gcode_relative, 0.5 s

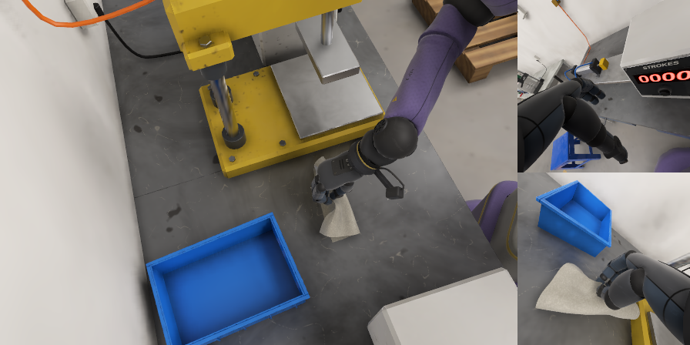R 284 -530 77, 0 0 -100, 53 -85 0, 0, tips 18 39 102, 26 50 106, 7 50 106. L 353 -42 226, -8 0 -100, -100 0 8, 83, tips 17 11 104, 26 -92 107, 7 -92 107. Camera 618 -421 868, -35 -30 -89, -48 87 -11

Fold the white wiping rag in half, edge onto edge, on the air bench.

T1 G91 G1 X-0.1 Y0.0 Z2.0
T1 M100 (thumb) 0.0 0.4 -1.4
